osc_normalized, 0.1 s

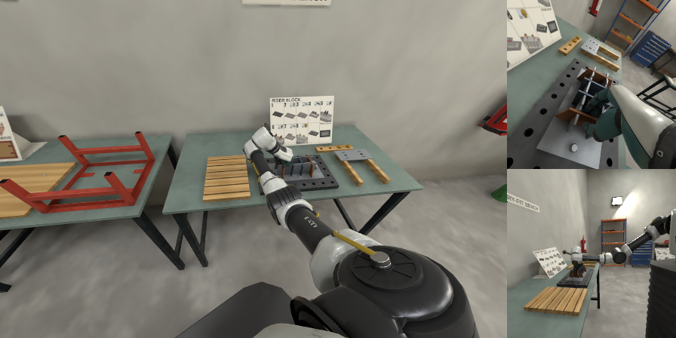R 546 -521 71, 16 -12 -98, -48 -87 3, 19, tips 15 30 124, 24 64 126, 7 63 125, -10 40 63, -21 39 57. Base. Head -32 42. Camera 74 -49 636, 61 -39 -68, -53 -85 1

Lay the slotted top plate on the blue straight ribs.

[-0.002, -0.001, 0.017, 0.000, 0.000, 0.000, 0.61, 0.000, 0.000, 0.000, 0.000, 0.000, 0.000, 0.000, 0.000, 0.000, 0.000, 0.000, 0.000, 0.000, 0.000, 0.000, 0.000, 0.000, 0.000, 0.000, 0.000]
